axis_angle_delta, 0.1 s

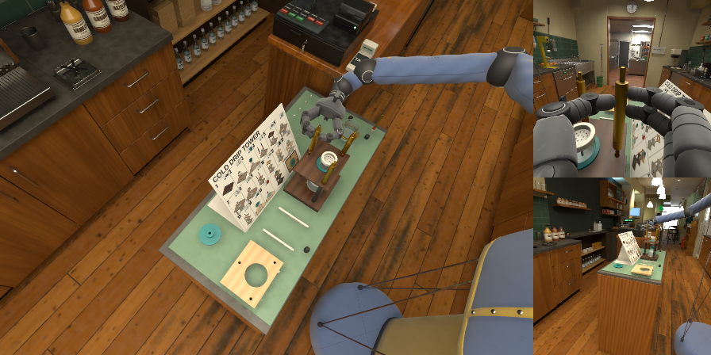R 718 -242 1160, -10 99 -4, 99 10 0, 14, tips 0 -21 158, 15 16 160, -15 16 160. Base. Camera 583 354 1910, 21 -43 -88, -83 -56 8

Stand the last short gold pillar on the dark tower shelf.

position: 0.0 0.0 -0.9; gripper: 0.0; thumb: 0.0 0.4 -0.2; index: 0.0 -0.4 -0.2; middle: 0.0 -0.5 -0.2
base: 0.0 0.0 0.0
